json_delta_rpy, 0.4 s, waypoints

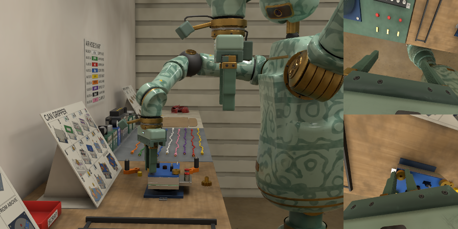R 473 49 93, 1 1 -100, 50 -87 0, 22. L 276 414 325, 0 0 -100, 0 -100 0, 110. Base. Camera 324 1140 384, 8 -99 -12, -100 -8 0

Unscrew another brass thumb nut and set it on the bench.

{"right": {"position": {"x": -3.8, "y": -4.1, "z": 25.5}, "rotation": {"roll": -0.1, "pitch": 0.1, "yaw": -3.9}, "grip": 0.00}, "left": {"position": {"x": -0.6, "y": -0.2, "z": 0.3}}}
